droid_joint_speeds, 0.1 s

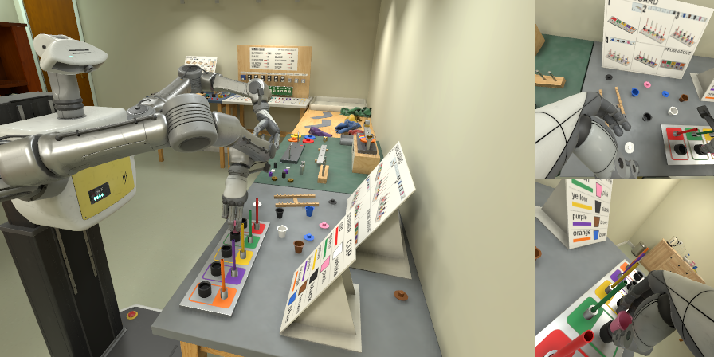R joints 112 2 -106 71 -68 102 -19, 469 104 68, -8 -9 -99, 14 -99 8, 22, tips 15 31 134, 26 69 135, 7 70 135, -11 44 69. L joints 87 111 -93 106 -52 60 -144, 469 401 221, -25 -65 -72, -84 -23 50, 47, tips 13 -19 134, 26 -82 136, 7 -82 136, -11 -43 71. Torso joints 637. Base. Camera 748 -661 579, -21 89 -40, 97 24 1

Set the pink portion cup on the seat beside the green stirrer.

[-0.08, -0.03, -0.02, -0.04, -0.02, -0.04, -0.03, 0.81, 0.000, 0.000, 0.000, 0.000, 0.000, 0.000, 0.000, 0.000, 0.000, 0.000, 0.000, 0.000, 0.00, 0.00, 0.00, 0.00, 0.00, 0.00, 0.00, 0.55, 0.000, 0.000, 0.000, 0.000, 0.000, 0.000, 0.000, 0.000, 0.000, 0.000, 0.000, 0.000, 0.000, 0.000, 0.000, 0.00]
